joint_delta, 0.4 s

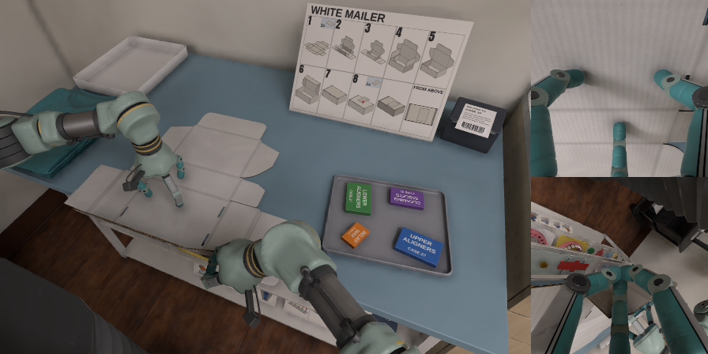R joints 70 67 -86 120 129 -64 -42, 368 -184 899, -10 67 -74, -11 73 67, 0, tips 0 -5 146, 5 4 147, -5 4 147. L joints 73 15 -75 85 -149 121 146, 530 40 878, 1 -1 -100, -52 85 -1, 88, tips 0 52 147, 45 -26 147, -45 -26 147. Torso joints 355. Base. Camera 168 -425 1511, 58 30 -76, 40 -91 -6

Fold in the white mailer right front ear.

R639328458397507372634537t500525483i469481471m530482472 L492500494501498496498499t500498500i507502501m503502500 B500500500
